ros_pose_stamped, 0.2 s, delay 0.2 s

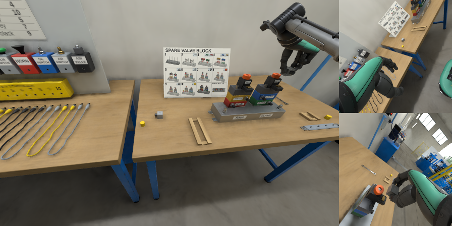R 626 -572 256, 0 -25 -97, 2 -97 25, 22, tips 16 29 124, 24 67 125, 7 66 125, -10 43 56, -22 42 51. L 269 329 303, -1 0 -100, -86 50 1, 55, tips 15 -12 124, 24 -81 125, 6 -82 126, -9 -40 66, -22 -39 59. Base. Camera 184 -10 429, 76 -10 -65, -11 -99 2
right_pose: {position: {x: 0.6259, y: -0.5722, z: 0.2558}, orientation: {x: 0.992, y: 0.012, z: -0.003, w: 0.125}}
right_gripper: {position: 0.0222}
right_thumb: {thumb_x: 0.0156, thumb_y: 0.0292, thumb_z: 0.1238}
right_index: {index_x: 0.0240, index_y: 0.0667, index_z: 0.1248}
right_middle: {middle_x: 0.0069, middle_y: 0.0662, middle_z: 0.1247}
right_ring: {ring_x: -0.0099, ring_y: 0.0428, ring_z: 0.0562}
right_little: {little_x: -0.0218, little_y: 0.0417, little_z: 0.0507}
left_pose: {position: {x: 0.2690, y: 0.3294, z: 0.3025}, orientation: {x: 0.498, y: -0.867, z: -0.003, w: 0.003}}
left_gripper: {position: 0.0545}
left_thumb: {thumb_x: 0.0149, thumb_y: -0.0118, thumb_z: 0.1242}
left_index: {index_x: 0.0236, index_y: -0.0808, index_z: 0.1251}
left_middle: {middle_x: 0.0059, middle_y: -0.0817, middle_z: 0.1255}
left_ring: {ring_x: -0.0094, ring_y: -0.0398, ring_z: 0.0658}
left_little: {little_x: -0.0216, little_y: -0.0393, little_z: 0.0591}
base: {forward: 0.0000, left: 0.0000, turn_left: 0.000}

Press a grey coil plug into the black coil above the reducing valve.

right_pose: {position: {x: 0.6314, y: -0.5729, z: 0.2374}, orientation: {x: 0.992, y: 0.016, z: -0.003, w: 0.125}}
right_gripper: {position: 0.0075}
right_thumb: {thumb_x: 0.0196, thumb_y: 0.0621, thumb_z: 0.1090}
right_index: {index_x: 0.0209, index_y: 0.0493, index_z: 0.1189}
right_middle: {middle_x: 0.0052, middle_y: 0.0502, middle_z: 0.1184}
right_ring: {ring_x: -0.0101, ring_y: 0.0427, ring_z: 0.0560}
right_little: {little_x: -0.0213, little_y: 0.0413, little_z: 0.0514}
left_pose: {position: {x: 0.2688, y: 0.3293, z: 0.3027}, orientation: {x: 0.498, y: -0.867, z: -0.003, w: 0.003}}
left_thumb: {thumb_x: 0.0148, thumb_y: -0.0114, thumb_z: 0.1242}
left_index: {index_x: 0.0236, index_y: -0.0814, index_z: 0.1251}
left_middle: {middle_x: 0.0060, middle_y: -0.0821, middle_z: 0.1255}
left_ring: {ring_x: -0.0094, ring_y: -0.0399, ring_z: 0.0653}
left_little: {little_x: -0.0215, little_y: -0.0393, little_z: 0.0591}
